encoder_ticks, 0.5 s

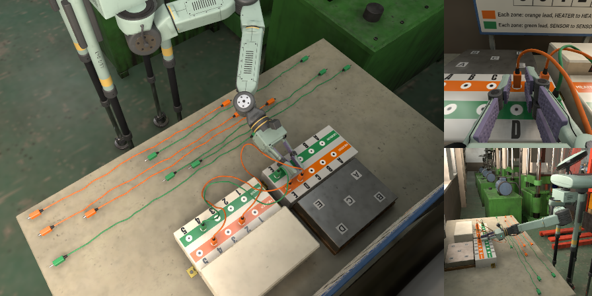R joints -74 103 110 121 6 -43 68, 857 127 91, 98 0 -21, 0 -100 1, 21. Torso joints 618. Base. Camera 1114 -344 1009, -41 32 -86, 60 80 1
1202,3214,3295,3421,2115,1559,2826,21,618,0,0,2048

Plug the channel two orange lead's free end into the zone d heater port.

1137,3259,3266,3505,2090,1548,2823,21,618,0,0,2048
